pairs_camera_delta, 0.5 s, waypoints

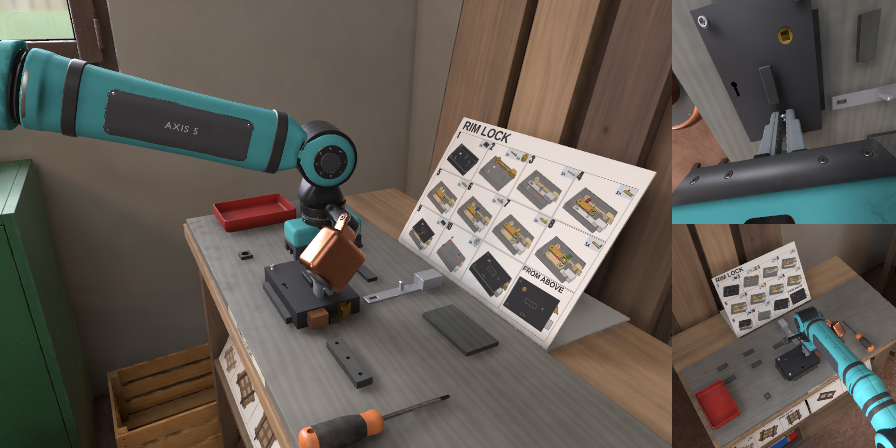R -20 103 786, 0 91 41, 90 -18 40, 8. Camera 478, 0 -91 -41

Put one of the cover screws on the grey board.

position x=+0 y=-3 z=-1 rotation rx=-0.1 ry=+0.1 rz=+0.1 grip=-2
